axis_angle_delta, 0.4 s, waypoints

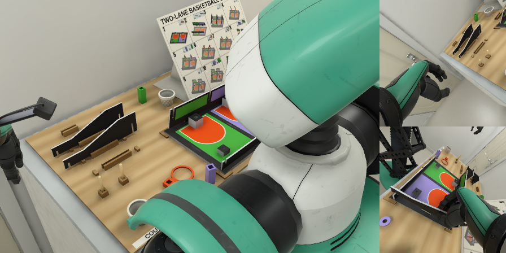R 455 -489 96, -5 2 -100, 0 100 2, 5, tips 14 33 123, 21 52 124, 4 54 125, -10 40 66, -22 39 60. L 445 280 243, 0 0 -100, -94 34 -1, 24, tips 15 -27 124, 24 -67 125, 6 -66 125, -10 -40 66, -22 -40 59. Base. Camera -110 368 707, 57 -54 -62, -69 -72 0

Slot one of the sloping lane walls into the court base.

right position: 0.1 -0.1 -0.3; gripper: 0.3; thumb: 0.0 0.6 0.2; index: -0.1 0.6 0.2; middle: 0.0 0.0 0.0; ring: 0.0 0.0 0.0; little: 0.0 0.0 0.0
left position: 0.0 -0.1 0.0; rotation: 0.02 0.02 1.00 0.5; gripper: 2.5; thumb: 0.0 0.0 0.0; index: 0.0 0.0 0.0; middle: 0.0 0.0 0.0; ring: 0.0 0.0 0.0; little: 0.1 0.0 0.0
base: 0.0 0.0 0.0
